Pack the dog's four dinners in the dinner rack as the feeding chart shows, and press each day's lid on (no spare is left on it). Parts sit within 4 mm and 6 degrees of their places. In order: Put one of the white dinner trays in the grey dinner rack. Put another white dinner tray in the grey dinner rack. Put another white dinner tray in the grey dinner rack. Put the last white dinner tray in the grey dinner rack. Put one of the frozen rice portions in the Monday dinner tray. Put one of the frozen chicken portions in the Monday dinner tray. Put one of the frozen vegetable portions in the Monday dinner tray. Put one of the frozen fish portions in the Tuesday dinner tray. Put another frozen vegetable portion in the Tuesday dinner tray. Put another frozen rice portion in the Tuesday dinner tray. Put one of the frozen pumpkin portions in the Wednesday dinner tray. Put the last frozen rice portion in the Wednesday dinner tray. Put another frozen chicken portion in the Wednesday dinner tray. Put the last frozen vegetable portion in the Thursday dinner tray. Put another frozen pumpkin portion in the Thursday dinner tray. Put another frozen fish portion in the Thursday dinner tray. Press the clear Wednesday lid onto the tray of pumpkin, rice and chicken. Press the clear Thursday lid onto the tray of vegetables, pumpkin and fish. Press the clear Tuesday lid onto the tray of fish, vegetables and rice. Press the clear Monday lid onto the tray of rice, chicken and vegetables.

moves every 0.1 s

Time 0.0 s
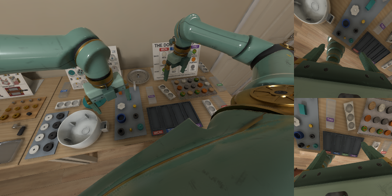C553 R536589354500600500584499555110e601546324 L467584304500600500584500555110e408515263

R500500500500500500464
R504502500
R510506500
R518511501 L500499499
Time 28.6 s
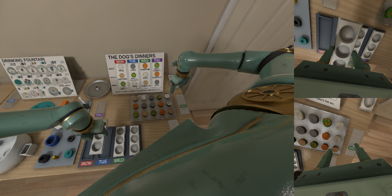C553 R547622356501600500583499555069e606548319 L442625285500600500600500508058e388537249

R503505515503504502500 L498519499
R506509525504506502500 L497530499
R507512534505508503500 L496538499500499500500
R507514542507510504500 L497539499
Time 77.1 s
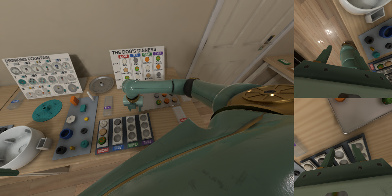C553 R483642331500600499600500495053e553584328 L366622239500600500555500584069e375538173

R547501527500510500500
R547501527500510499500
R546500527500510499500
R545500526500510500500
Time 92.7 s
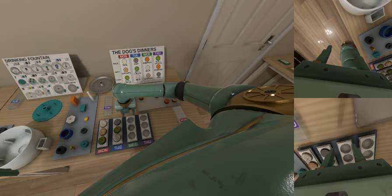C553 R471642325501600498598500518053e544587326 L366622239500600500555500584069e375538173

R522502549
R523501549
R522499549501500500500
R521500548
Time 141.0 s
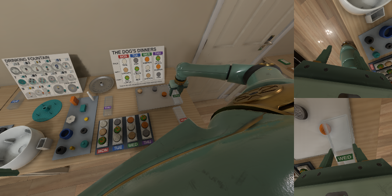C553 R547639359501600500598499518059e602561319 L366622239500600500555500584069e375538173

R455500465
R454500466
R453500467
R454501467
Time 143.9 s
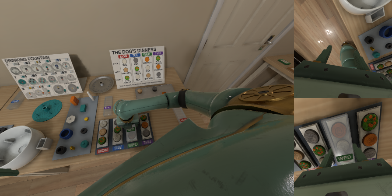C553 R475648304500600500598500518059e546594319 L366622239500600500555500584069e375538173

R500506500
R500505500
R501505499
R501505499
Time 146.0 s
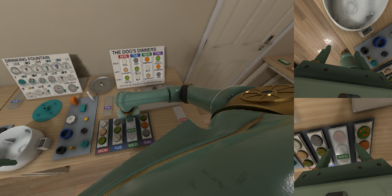C553 R476640313500600500596500527075e548589324 L353623249487599511562500578074e373538179

R506482549500486500500e509486512 L463502528509508511500
R506485549500486500500 L467501525509507510500
R507487551500486500500 L475501518507505508500
R506487552500485500500 L484500512505503505500
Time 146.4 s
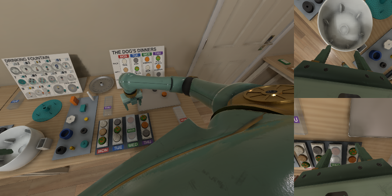C553 R479633334501600499589500546075e551582329 L339624259475594524570500572074e372539185

R506487550500485500500 L492499506503502503500
R506487548501486500500 L497499502
R505488542501488500500
R504490535501489500500
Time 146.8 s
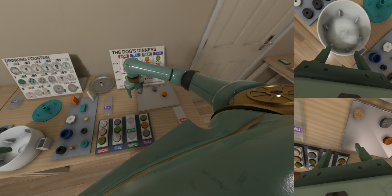C553 R481628355501600499577500564075e549577333 L337624261474593527571500571074e372540186

R503492526501492500500
R503494517501495500500
R502497508
R501499502500499500500
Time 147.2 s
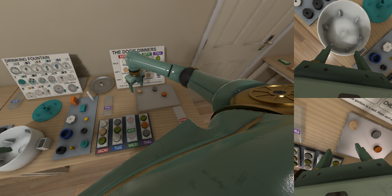C553 R482626363501600499571500570075e548575334 L337624261474593527571500571074e372540185

R500500500
hold
hold
B501503498
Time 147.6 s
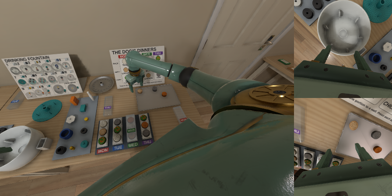C553 R482626363501600499571500570075e548575334 L337624261473593527571500571074e372540185

B502509494
B504516490
B506523486
B508529482
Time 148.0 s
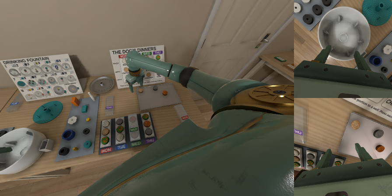C553 R482626363501600499571500570075e547575334 L337624261473593527571500571074e372540185

B509535478
B511540475
B513545471
B514550468
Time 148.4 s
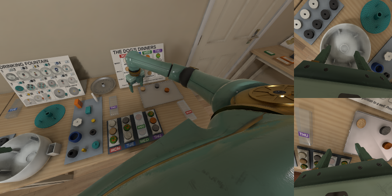C553 R482626363501600499571500570075e549575335 L337624261473593527571500571074e375540185

B515555466
B516558464
B517560462
B518562461
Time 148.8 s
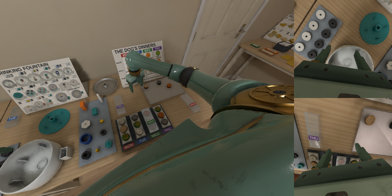C553 R482626363501600499571500570075e549575336 L337624261473593527571500571074e376540185

B518564460
B518565459
B518565459
B518564460
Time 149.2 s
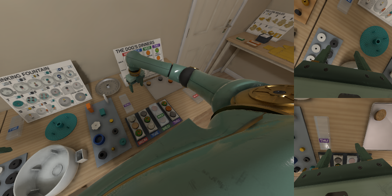C553 R482626363501600499571500570075e548575334 L337624261474593527571500571074e372540186

B518562461
B518560462
B516557464
B515554466
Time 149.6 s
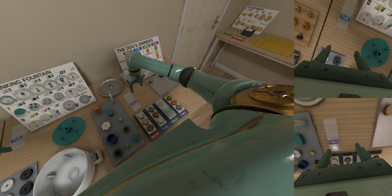C553 R482626363501600499571500570075e549575335 L337625261474593527571500571074e376540185

B514550469
B513546472
B511541475
B509535478
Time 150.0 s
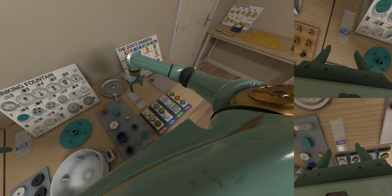C553 R482626363501600499571500570075e548575334 L337625261474593527571500571074e372540186

B507528482
B506522486
B504516490
B502509494
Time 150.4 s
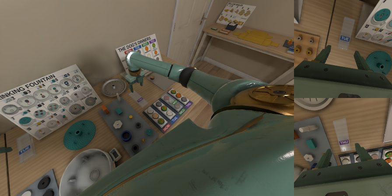C553 R482626363501600499571500570075e548575334 L337625261474593527571500571074e373540185

hold
hold
hold
hold
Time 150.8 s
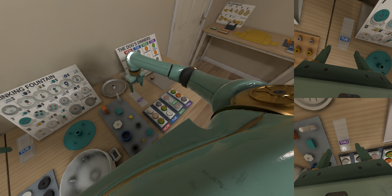C553 R482626363501600499571500570075e547575334 L337624261473593527571500571074e372540185

hold
hold
L501499500
hold
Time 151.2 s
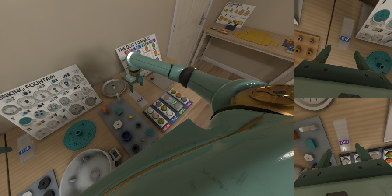C553 R482626363501600499571500570075e547575334 L337624261473593527571500571074e372540185

hold
hold
R500507500
R500516500
R500527501
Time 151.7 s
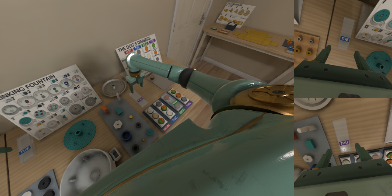C553 R482628364501600499571500570075e547576333 L337624261473593527571500571074e372540186

R499535501501501500500
R499536501
R499533500
R500524500501501501500
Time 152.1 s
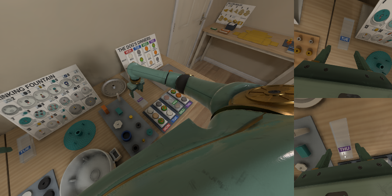C553 R482642364501600500572499570075e544582329 L337624261474593527571500571074e372540185

R500515500
R501507500
hold
hold
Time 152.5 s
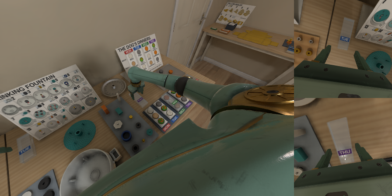C553 R482648364500600500572500569075e544583328 L337624261473593527571500571074e372540185

hold
R501508499
R502516499500499500500
R501517499
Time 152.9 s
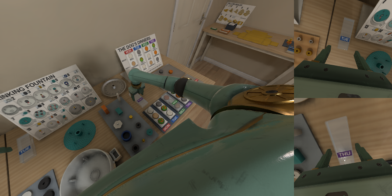C553 R482653364500600500572500570075e543584327 L337624261473593527571500571074e372540185

R500514500
R500510500
R501506500
hold
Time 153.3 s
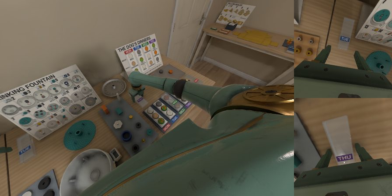C553 R482656364500600500572500570075e541585326 L337624261474593527571500571074e372540185

hold
R500499500500500500474
hold
hold
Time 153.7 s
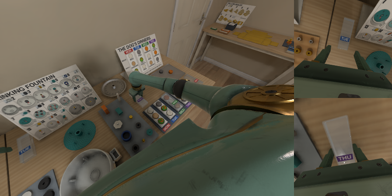C553 R482656364500600500572500570059e541585326 L337624261474593527571500571074e372540185

hold
R500498500
R500492499
R501484499
R506472500
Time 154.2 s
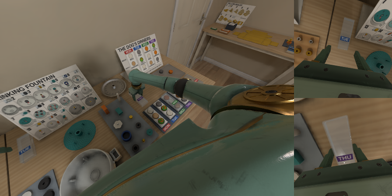C553 R482652364500600501572499570059e543585327 L337624261474593527571500571074e372540185

R514465502
R530469503
R544478503
R553489503
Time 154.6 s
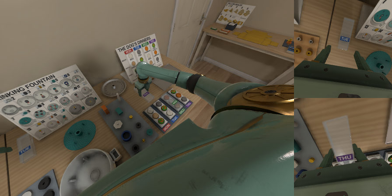C553 R496640365500600501572499570059e557581330 L337624261474593527571500571074e372540185

R556497503
R556500503
R556499502
R556498502500501499500
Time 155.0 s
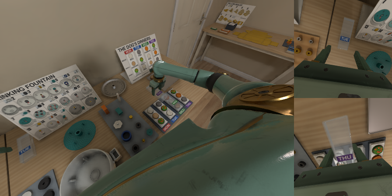C553 R520640366500600501572499570059e577577327 L337624261474593527571500571074e372540185

R556498502
R556499503
R556499504
R555501504
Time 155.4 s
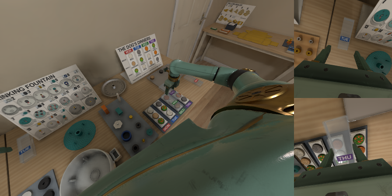C553 R544639368501600501572499569059e594568322 L337624261474593527571500571074e372540185

R553503503
R544507502
R533510501
R518511500
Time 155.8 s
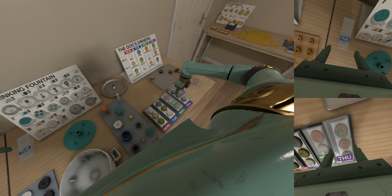C553 R561643369501600501572499569059e603561318 L337624261474593527571500571074e372540185

R506509500
hold
R500501500
hold
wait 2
